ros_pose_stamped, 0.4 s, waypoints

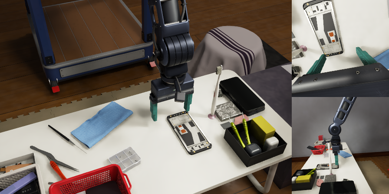R 949 31 36, 0 0 -100, -1 -100 0, 96. Camera 1554 -300 716, -68 28 -67, 39 92 -1
pose: {position: {x: 0.9494, y: 0.0309, z: 0.0359}, orientation: {x: -1.000, y: 0.007, z: -0.001, w: 0.002}}
gripper: {position: 0.0960}

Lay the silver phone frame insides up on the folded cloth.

pose: {position: {x: 0.9748, y: 0.0409, z: 0.0159}, orientation: {x: -1.000, y: 0.000, z: 0.000, w: -0.001}}
